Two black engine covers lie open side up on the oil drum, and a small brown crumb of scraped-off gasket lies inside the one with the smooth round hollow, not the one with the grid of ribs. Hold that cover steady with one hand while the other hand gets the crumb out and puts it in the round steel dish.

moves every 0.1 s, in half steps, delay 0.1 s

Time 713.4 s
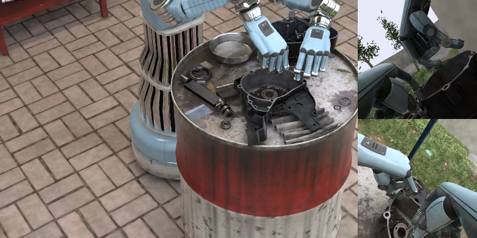C541 R549755593483596524565529430022t517545628i517599628m507569582r491563571l480561563e477733647 L571767592483595474526529592000t519423626i524406625m507431582r491437572l479439563e568754705

Rt499505500
Rt499505500
Rt499505500
Rt500505500
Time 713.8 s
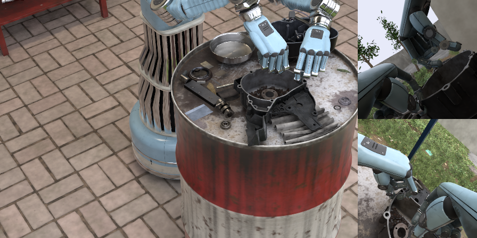C541 R549755593483596524565529430017t516551628i517599628m507570582r491563571l480561563e477733647 L571767592483595474526529592000t519423626i524406625m507431582r491437572l479439563e568754705

Rt500505500
Rt500505500
Rt500505500m500499500
Rt499504499
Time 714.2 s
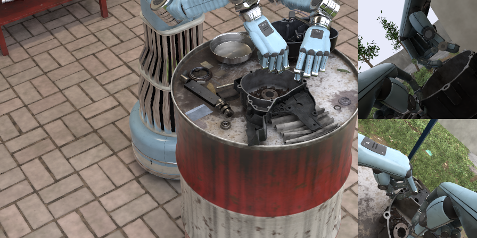C541 R549755593483596524565529430012t517556628i517599628m507570582r491563571l480561563e477733647 L571767592483595474526529592000t519423626i524406625m507431582r491437572l479439563e568754705

Rt499504499
Rt499504499
Rt499505499
Rt499505499
